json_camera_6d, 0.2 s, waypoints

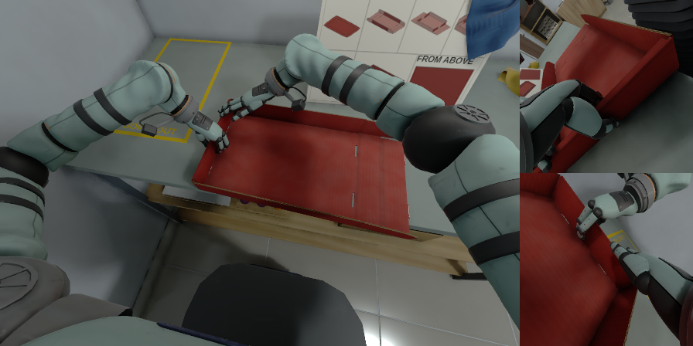R -21 -150 557, -7 46 89, -100 -6 -5, 25, tips 46 87 63, 23 121 81, 4 129 86. L -120 -64 533, -3 44 90, -97 -24 9, 3, tips 13 -30 103, 18 -45 104, 5 -46 104. Base. Head 12 48. Camera 1237, -5 -46 -89
{"right": {"position": [-0.021, -0.150, 0.557], "rotation": [-0.027, 0.889, -0.458, -0.997, -0.058, -0.054], "gripper": 0.025, "thumb": [0.046, 0.087, 0.063], "index": [0.023, 0.121, 0.081], "middle": [0.004, 0.129, 0.086]}, "left": {"position": [-0.120, -0.064, 0.533], "rotation": [-0.250, 0.866, -0.433, -0.968, -0.236, 0.086], "gripper": 0.003, "thumb": [0.013, -0.030, 0.103], "index": [0.018, -0.045, 0.104], "middle": [0.005, -0.046, 0.104]}, "base": [0.000, 0.000, 0.000], "head": [0.207, 0.838]}

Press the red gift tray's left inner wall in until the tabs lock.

{"right": {"position": [-0.021, -0.148, 0.560], "rotation": [-0.027, 0.888, -0.458, -0.997, -0.057, -0.052], "gripper": 0.024, "thumb": [0.046, 0.088, 0.063], "index": [0.023, 0.121, 0.081], "middle": [0.004, 0.129, 0.086]}, "left": {"position": [-0.121, -0.063, 0.535], "rotation": [-0.251, 0.865, -0.434, -0.967, -0.238, 0.086], "gripper": 0.000, "thumb": [0.017, -0.057, 0.089], "index": [0.016, -0.024, 0.091], "middle": [0.004, -0.040, 0.101]}, "base": [0.000, 0.000, 0.000], "head": [0.204, 0.838]}
